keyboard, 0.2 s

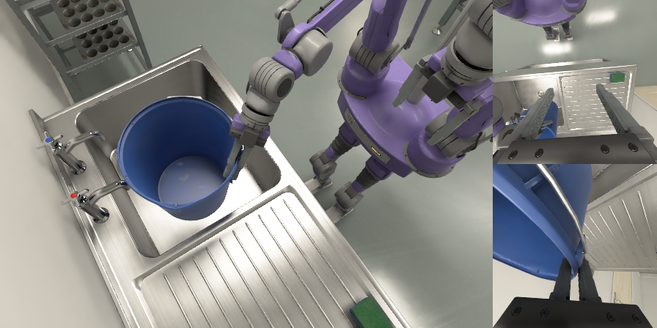R -24 748 303, -35 77 -54, 94 26 -23, 9. L 308 522 317, 0 100 0, 53 0 -85, 80. Camera 1901, 1 92 40, 100 -2 0

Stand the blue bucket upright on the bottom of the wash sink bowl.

R> a19 f30 w32 e5 x9
